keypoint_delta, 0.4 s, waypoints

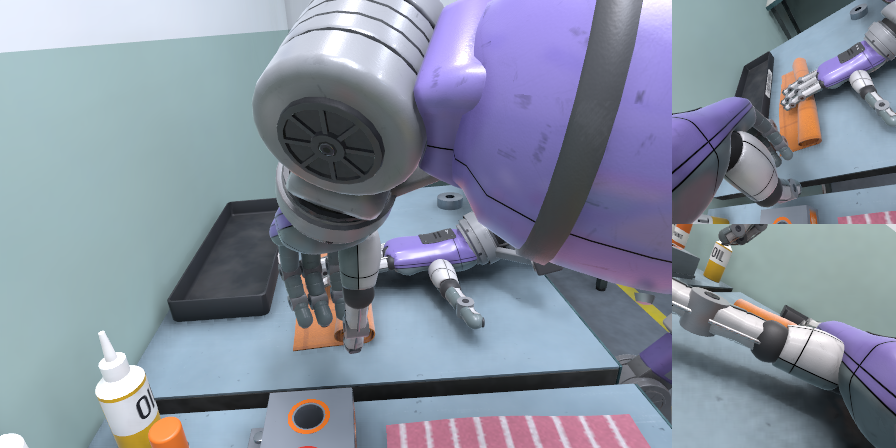R 31 337 445, -47 88 -10, -88 -47 6, 96, tips 123 3 32, 26 141 100, 5 149 106, -17 147 94. L -14 217 290, 0 100 0, 33 0 -94, 24, tips 15 -28 125, 21 -66 125, 4 -66 125, -13 -67 122. Base. Camera 1096, -4 41 91, 100 9 0

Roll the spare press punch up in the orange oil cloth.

R482505501501500497501501498t500500500i500499502m500500500r500497503 L499500500499500505502499496t500500500i500499500m500500500r500501500 B500500500
